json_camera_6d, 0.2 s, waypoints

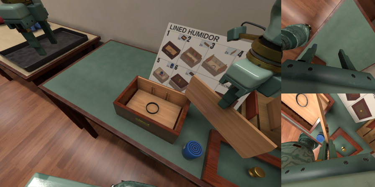R 216 22 292, -2 65 76, 91 -31 28, 6. L -317 -164 393, 0 64 77, 0 -77 64, 66. Base. Camera 470, 0 -64 -77
{"right": {"position": [0.216, 0.022, 0.292], "rotation": [-0.418, -0.696, 0.584, 0.908, -0.309, 0.281], "gripper": 0.006}, "left": {"position": [-0.317, -0.164, 0.393], "rotation": [-1.000, 0.005, 0.001, -0.003, -0.770, 0.638], "gripper": 0.066}, "base": [0.000, 0.000, 0.000]}

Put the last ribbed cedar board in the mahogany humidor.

{"right": {"position": [0.156, 0.015, 0.298], "rotation": [-0.570, -0.632, 0.525, 0.821, -0.422, 0.384], "gripper": 0.000}, "left": {"position": [-0.317, -0.163, 0.393], "rotation": [-1.000, 0.012, -0.006, -0.013, -0.772, 0.635], "gripper": 0.066}, "base": [0.000, 0.000, 0.001]}
